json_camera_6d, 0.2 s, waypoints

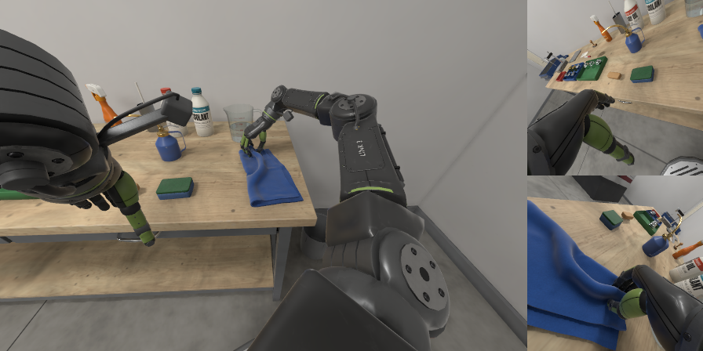R -31 -92 702, -1 78 63, -95 18 -24, 18, tips 15 39 124, 21 72 125, 4 72 125, -12 73 121, -28 49 109. L -210 65 285, 0 78 63, 73 43 -53, 96, tips 15 12 123, 21 -106 124, 4 -106 125, -13 -107 122, -28 -104 102. Head -47 39. Camera 395, 0 -78 -63
{"right": {"position": [-0.031, -0.092, 0.702], "rotation": [0.302, 0.604, -0.737, -0.953, 0.182, -0.241], "gripper": 0.018, "thumb": [0.015, 0.039, 0.124], "index": [0.021, 0.072, 0.125], "middle": [0.004, 0.072, 0.125], "ring": [-0.012, 0.073, 0.121], "little": [-0.028, 0.049, 0.109]}, "left": {"position": [-0.210, 0.065, 0.285], "rotation": [0.680, -0.460, 0.571, 0.733, 0.426, -0.529], "gripper": 0.096, "thumb": [0.015, 0.012, 0.123], "index": [0.021, -0.106, 0.124], "middle": [0.004, -0.106, 0.125], "ring": [-0.013, -0.107, 0.122], "little": [-0.028, -0.104, 0.102]}, "head": [-0.823, 0.678]}

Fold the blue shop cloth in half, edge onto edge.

{"right": {"position": [-0.042, -0.101, 0.691], "rotation": [0.302, 0.604, -0.737, -0.953, 0.182, -0.241], "gripper": 0.017, "thumb": [0.015, 0.036, 0.124], "index": [0.021, 0.068, 0.125], "middle": [0.004, 0.067, 0.125], "ring": [-0.012, 0.068, 0.121], "little": [-0.028, 0.050, 0.109]}, "left": {"position": [-0.210, 0.065, 0.285], "rotation": [0.680, -0.460, 0.571, 0.733, 0.426, -0.530], "gripper": 0.096, "thumb": [0.015, 0.012, 0.123], "index": [0.021, -0.106, 0.124], "middle": [0.004, -0.106, 0.125], "ring": [-0.013, -0.107, 0.122], "little": [-0.028, -0.104, 0.102]}, "head": [-0.822, 0.677]}
